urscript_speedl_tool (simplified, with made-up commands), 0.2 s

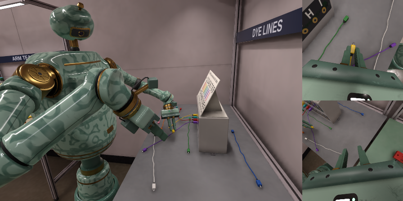R 6 223 417, 54 78 33, 53 -1 -85, 30. L 99 450 890, 8 79 -60, -99 0 -14, 13. Base. Camera 528, -2 28 96, 100 8 0

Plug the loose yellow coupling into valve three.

right: speedl(in_tool([0.000, 0.000, 0.000, 0.00, 0.00, 0.00]), a=5)
right: rq_move(186)
left: speedl(in_tool([-0.034, -0.093, -0.116, 0.43, -0.01, -0.56]), a=5)
left: rq_move(255)
set_base([0.000, 0.000, 0.00])
